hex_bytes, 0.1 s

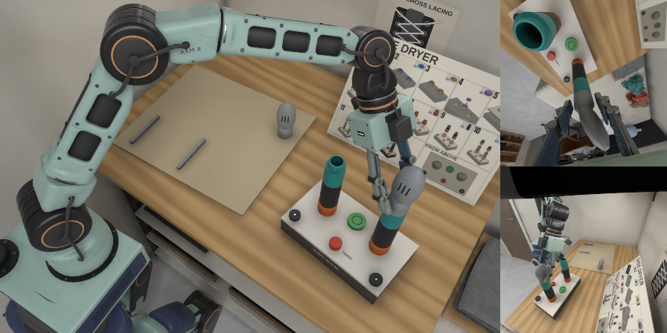R 247 686 434, 28 86 -42, 83 0 56, 53. Base. Camera 1746, -3 81 59, 100 4 0

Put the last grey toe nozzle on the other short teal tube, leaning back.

8028037418008008009DE800800800
